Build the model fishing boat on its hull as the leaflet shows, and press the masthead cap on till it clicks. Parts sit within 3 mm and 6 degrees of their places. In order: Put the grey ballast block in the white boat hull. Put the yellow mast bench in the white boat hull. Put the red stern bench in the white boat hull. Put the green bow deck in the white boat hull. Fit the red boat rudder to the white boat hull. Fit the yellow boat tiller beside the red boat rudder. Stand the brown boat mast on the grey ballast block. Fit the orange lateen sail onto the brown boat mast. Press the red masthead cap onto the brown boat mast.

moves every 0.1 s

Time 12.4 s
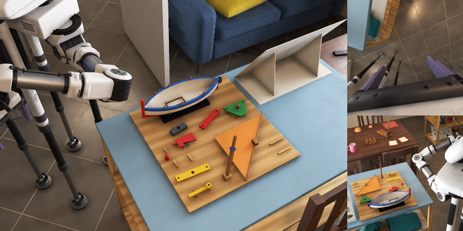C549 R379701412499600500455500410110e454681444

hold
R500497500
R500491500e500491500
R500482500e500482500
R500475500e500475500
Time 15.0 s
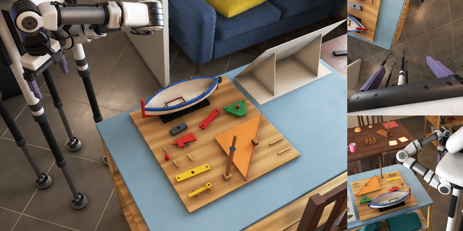C549 R409676442500600500456500410110e480647490

R545496542501497495500e512495571
R545497541501497494500e506496573
R545497542501496494500e498495576
R545497542501495493500e491495578
R545498542501495492500e482493581
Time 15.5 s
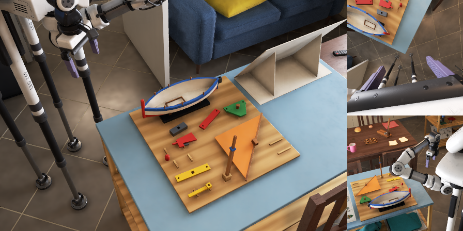C549 R432675463509600500462504408110e482645528

R546499542501495492500e471491582
R546499541500495492500e463493581
R545499541500494491500e455493575
R545499541500494490500e455499565
R546500541500494490500e452502558
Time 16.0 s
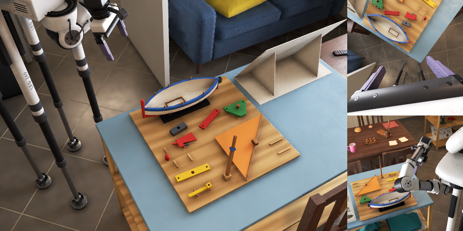C549 R455674484523597501472508404110e464642566

R546501542499494490500e449504553
R546502542499494490500e453510545
R545502541498494490500e455511537
R546503541498493489500e462518532
R547503541498493488500e462515527
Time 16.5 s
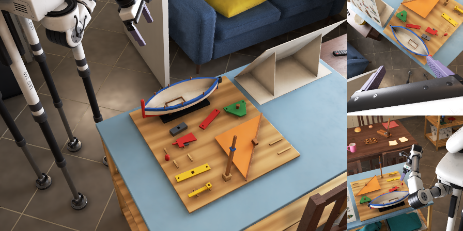C549 R478675505539592503484510402110e441648589

R546505541498494488500e463515523
R546506541497494488500e469519519
R546508541496493488500e477527517
R546510540496493488500e483532515
R545512539496494488500e485533512
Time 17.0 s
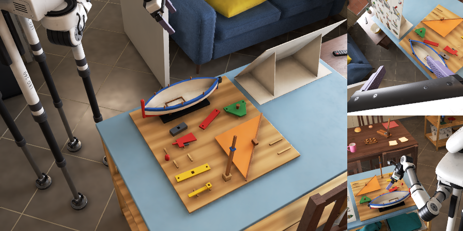C549 R501679526556583504497507400110e426659599

R543515537496495488500e487535510
R540518535496495489500e488535509
R534521529497495491500e493532506
R527521522497496492500e494529504
R519519515e495522503
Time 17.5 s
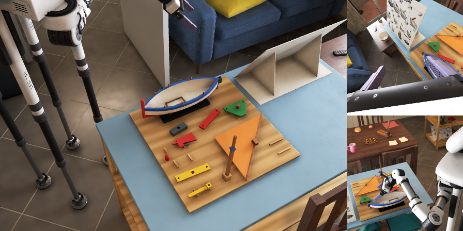C549 R519688542569572505506501400110e421675602

R512515509499499497500
R506508504
hold
hold
hold
B500499501
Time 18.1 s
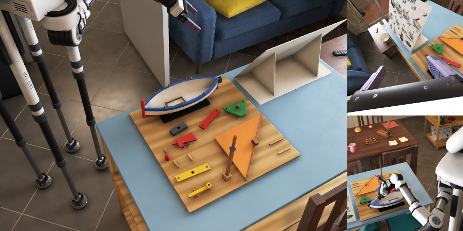C549 R522692545571571505507500400110e420679603

B499495503
B498489507
B496483512
B495477516
B494472519
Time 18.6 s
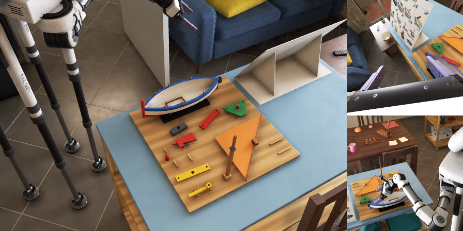C549 R517692545570571507510500401110e414679600

B494468522
R500500499 B493464526
B492460528
B491457530
B491456530
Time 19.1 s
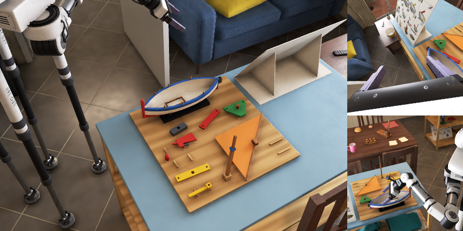C549 R504692545569571514520500402110e397679591

B492455531
B492454532
B491455532
B491456531
B492459529
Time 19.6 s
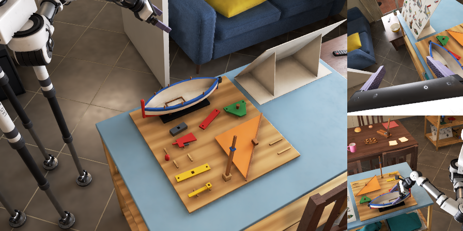C549 R489692544568571521530500405110e378679577

B493461527
B493465524
B494469521
B495475518
B496480514
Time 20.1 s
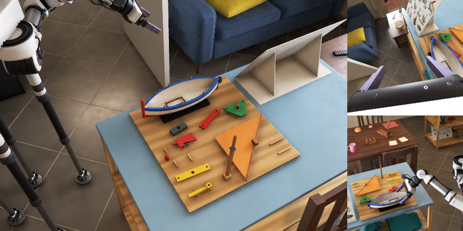C549 R479692542566571527537500407110e364679566

B496485510
B498491506
hold
B501497502
B501495504
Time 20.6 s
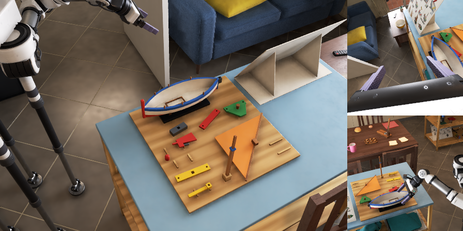C549 R477692542565571528539500408110e361679562

B503490507
B504487509
B505483512
B506480514
B507476516
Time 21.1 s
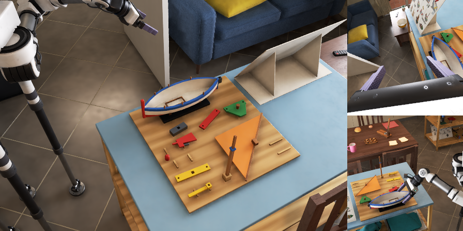C549 R476692540564571530543500410110e360679557

B509473518
B510470521
B511468523
B511465525
B512463526
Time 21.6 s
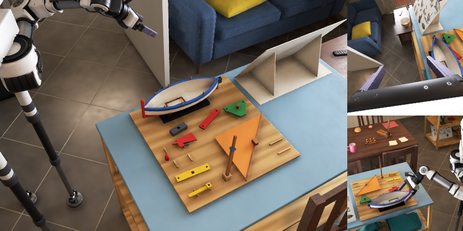C549 R474692536561571535550500413110e357679544

B513460528
B514459529
B514457531
B515455531
B515454532
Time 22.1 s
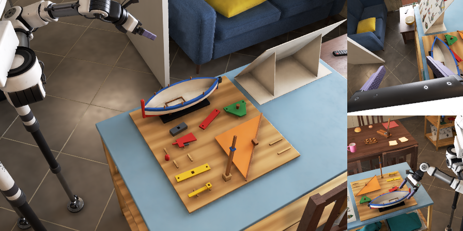C549 R472692530557571541558500419110e355679527

B516453533
B516453534
B516452534
B516452534
B516452533
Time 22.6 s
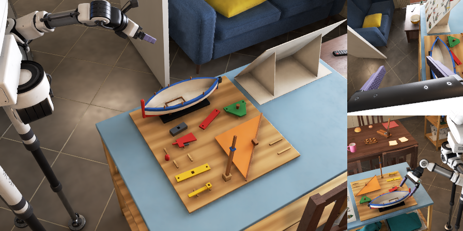C549 R471692524552571548568500426110e355679507

B516453533
B515454533
B515455532
B515456531
B514458530
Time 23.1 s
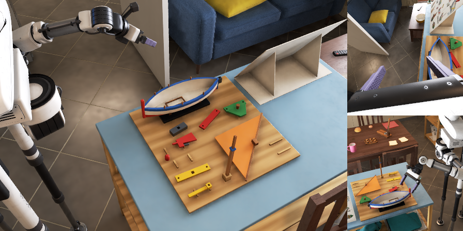C549 R470692518546571554576500435110e357679488

B513459529
B513461527
B512464525
B511467523
B510469522
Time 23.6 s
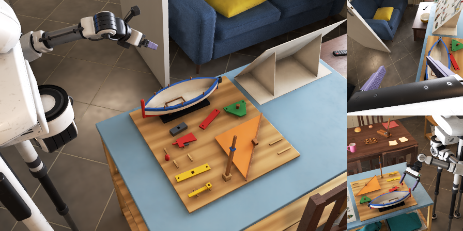C549 R471692513541571558581500442110e360679472

B509472520
B508475517
B507479515
B506482513
B504485511
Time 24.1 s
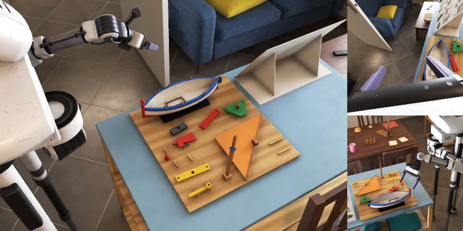C549 R471692511538571560584500446110e363679463

B503489507
B502493505
B501496502
hold
hold
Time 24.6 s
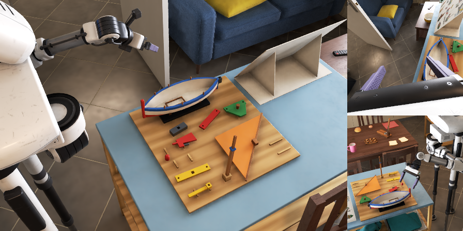C549 R471692510537571560585500447110e364679460

hold
hold
R506498492498501503460
R512496482495503506460
R519497470491505511460
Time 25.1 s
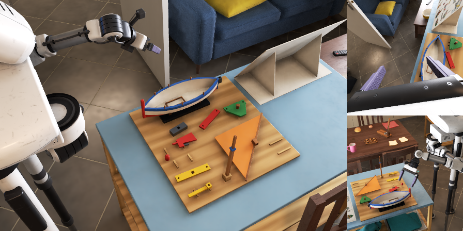C549 R474691505535575556584502445110e367676462

R524501463487507514500e533468521
R528506456485509516460e542468523
R530512453484509516460e547474523
R529519454483509516464e548483522
R528525457484510515500e547492520
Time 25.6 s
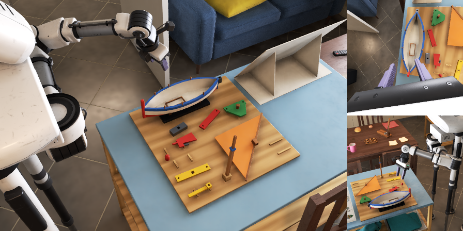C549 R488697483518594529573507432045e387662473

R524534461485509512500e542504517
R521541465487508510500e537511514
R517546471488507508500
R515549477490506507500
R512551482492504505500
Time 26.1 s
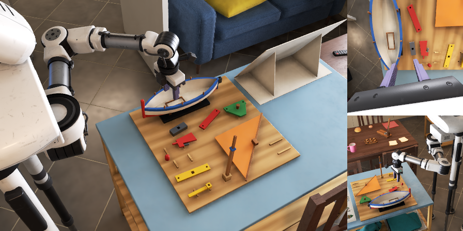C549 R498719467504600507562503422044e405669480

R509553486494503504500e515527506
R506552489495503503500e510526504
R505550492496502502500e509523503
R504544494497502501500
R503537496
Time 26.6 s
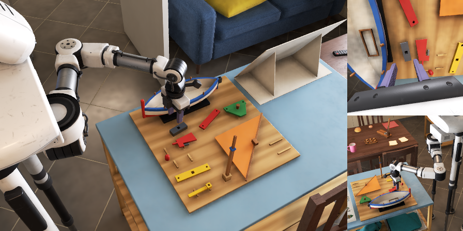C549 R500744462500600500559500419044e412682482

R502526498
R501519498
R500510499500500500500
R500504500
hold
hold
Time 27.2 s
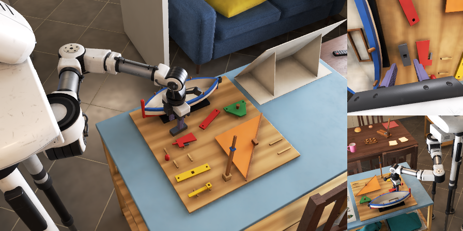C549 R501751462500600500559500419044e413687482

hold
R500505500
R500511499
R500516498
R500517499
R501515500e501504500
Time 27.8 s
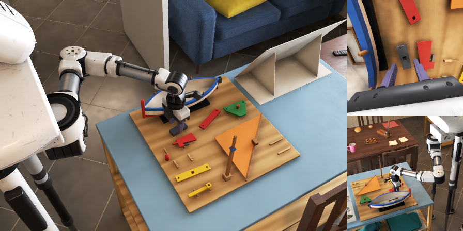C549 R501756461500600500559500419044e413690482

R501513500
R500509500
R500506499
R500503500
hold
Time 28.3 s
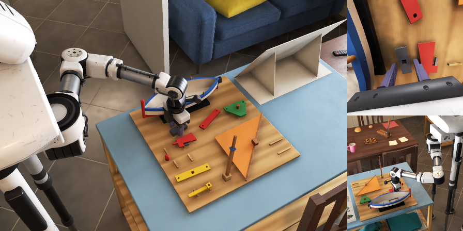C549 R501760461500600500559500419044e413691482

hold
R500500500500500500470
hold
hold
hold
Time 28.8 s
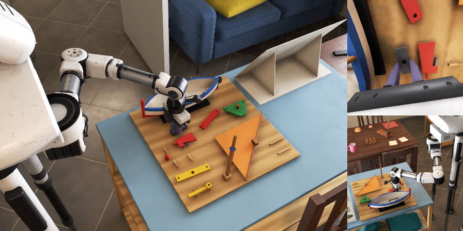C549 R501761461500600500559500419026e413691482

hold
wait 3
R500490500
R501478500
R504463502
R509454506500501500500e508477502
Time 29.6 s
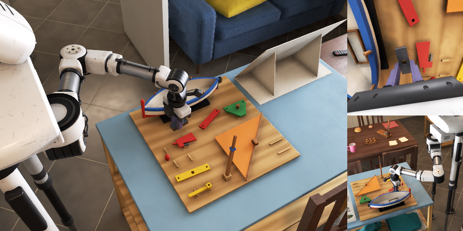C549 R502750462500600500559500419026e413688482

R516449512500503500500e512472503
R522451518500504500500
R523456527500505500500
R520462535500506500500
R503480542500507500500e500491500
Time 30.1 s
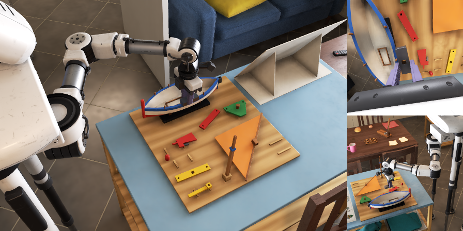C549 R512729475500600499551500414026e421676483

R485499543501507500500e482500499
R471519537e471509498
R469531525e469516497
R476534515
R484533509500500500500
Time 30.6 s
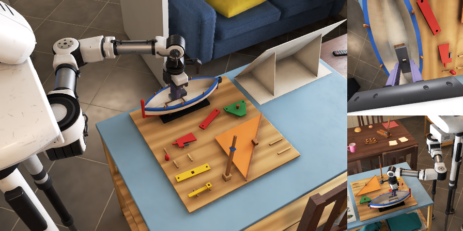C549 R500740489500600500547500412016e410681482

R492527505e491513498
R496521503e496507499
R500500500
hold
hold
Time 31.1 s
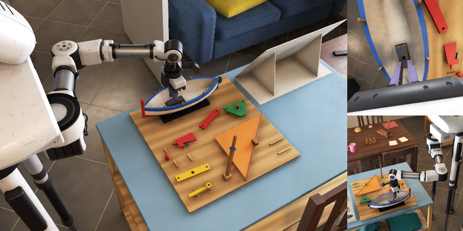C549 R498744490500600500547500412014e408683481

hold
hold
R500500500500500500523
hold
hold
hold
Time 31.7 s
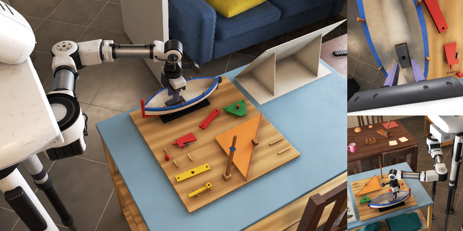C549 R498744490500600500547500412037e408683481

hold
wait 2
R500504500
R499510501499501500500
R499514501
R499515502
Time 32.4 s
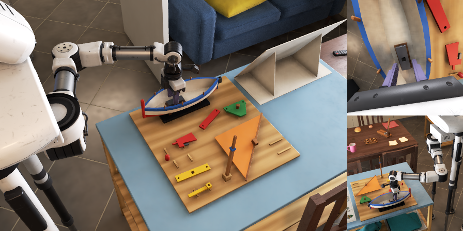C549 R498748490500600499546499411037e408685481

R499513501
R499509500
R500505500
hold
hold
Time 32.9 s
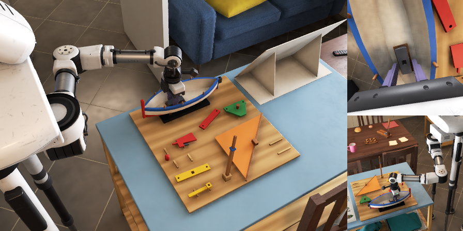C549 R498752490500600499546499411037e408688481

R500500500500500500477
hold
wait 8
R500499501
hold
hold
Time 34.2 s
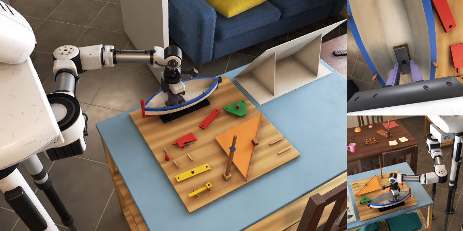C549 R498752490500600499546499411026e408688481

R500500501
hold
hold
R500501501500500500515
R500501501500500500511
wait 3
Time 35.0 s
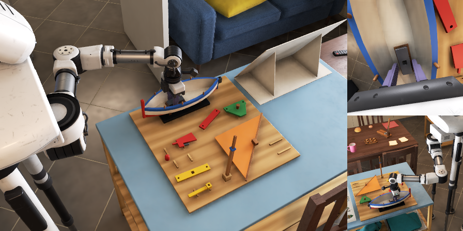C549 R498752491500600499547499411037e408688481

hold
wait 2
R500488500
R500476499
R498463494
R494458485500500500507e492478500
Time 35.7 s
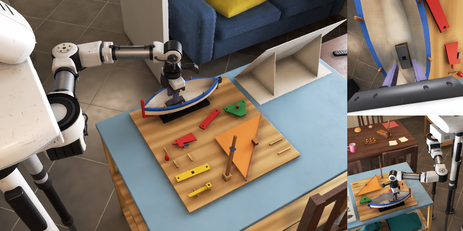C549 R498744490500600499547499412037e408685481

R490459471
R487466459500501500500
R488476449
R492485444e498491499
R497493441500501500500e506492501
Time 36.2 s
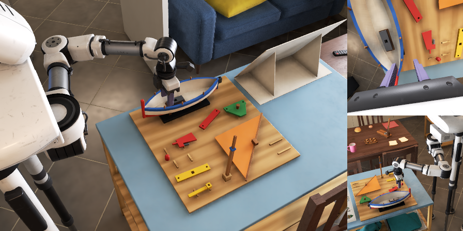C549 R493728469501600500546500411044e403677480

R502498439499502500500e516494503
R508503440499502500500
R514507442
R519512444500501500500
R523514446500502500500e555502503
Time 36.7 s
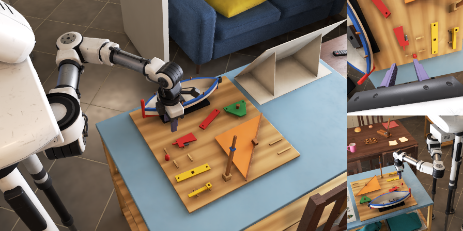C549 R497730440501600500544500410044e417676483

R527518450e560503499
R531521454499501500500e562506495
R533525459499501500500
R531528466
R522532478500502499500
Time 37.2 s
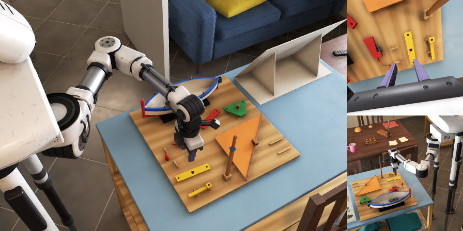C549 R512741417500600500541500409044e447680480

R512532490
R504527497
R501520500e501508499
R500511500
hold
